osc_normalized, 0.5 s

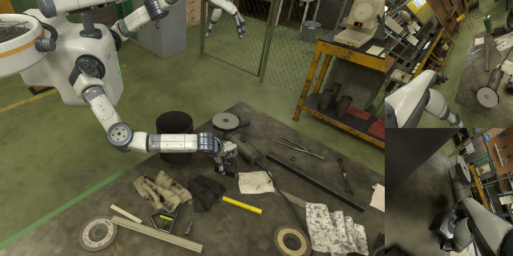R 567 -307 19, 32 -13 -94, 36 93 -1, 41, tips 15 8 122, 15 84 118, 6 44 68, -9 40 60, -21 40 54. L 543 -42 418, 0 0 -100, -100 0 0, 96, tips 15 12 123, 21 -106 124, 4 -106 125, -13 -107 122, -28 -104 102. Camera 460 -952 761, -3 76 -65, 100 3 0

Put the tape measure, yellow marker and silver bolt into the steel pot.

[-0.020, 0.008, 0.239, -0.013, 0.044, 0.018, 0.45, 0.000, 0.000, 0.000, 0.000, 0.000, 0.000, 0.000, 0.000, -0.024, -0.005, 0.007, -0.014, -0.002, 0.007, -0.015, 0.000, 0.000, 0.000, 0.000, 0.000, 0.000, -1.00, 0.000, 0.000, 0.000, 0.000, 0.000, 0.000, 0.000, 0.000, 0.000, 0.000, 0.000, 0.000, 0.000, 0.000, 0.000]
